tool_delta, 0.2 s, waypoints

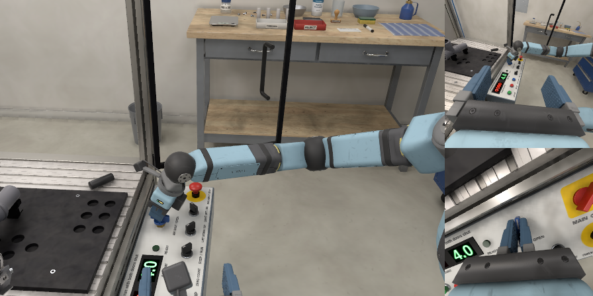R -156 696 856, -38 92 13, 32 0 95, 9. L -36 417 371, -13 7 99, 99 5 13, 94. Camera 1473, 1 50 87, 100 -2 0

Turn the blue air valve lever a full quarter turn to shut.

R500498500507500483491 L500500500
